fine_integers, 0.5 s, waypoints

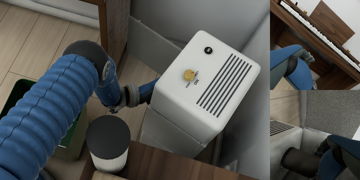R 642 -609 329, -17 -94 -31, 98 -18 0, 91, tips 26 16 198, 37 132 200, 7 134 199, -22 135 194. L 600 179 613, 36 -87 -33, -92 -39 5, 154, tips 26 17 196, 37 -167 198, 7 -168 200, -22 -169 194. Camera 131 -488 1441, 42 7 -90, 29 -96 6
64194,-60907,32868,15915,13255,-11478,9111,2608,1610,19771,3671,13249,19958,734,13374,19940,-2177,13457,19383,60017,17923,61326,17953,-11422,12313,15360,2646,1732,19638,3707,-16709,19848,699,-16771,19955,-2205,-16859,19365

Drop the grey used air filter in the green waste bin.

64019,-61235,32885,15849,13325,-11484,6785,2819,4842,19480,3676,11320,19864,731,12284,19844,-2178,12557,19383,60024,17917,61317,17949,-11420,12310,15360,2641,1727,19639,3707,-16703,19850,699,-16765,19956,-2208,-16858,19365
